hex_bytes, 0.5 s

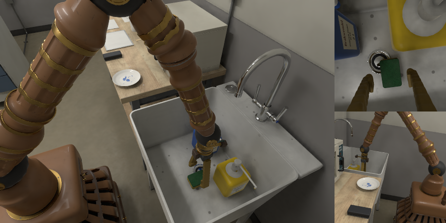R 142 902 441, 0 100 0, 40 0 -92, 95. Camera 1531, -1 72 69, 100 1 0

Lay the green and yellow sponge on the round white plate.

7FD817A608017F6817522
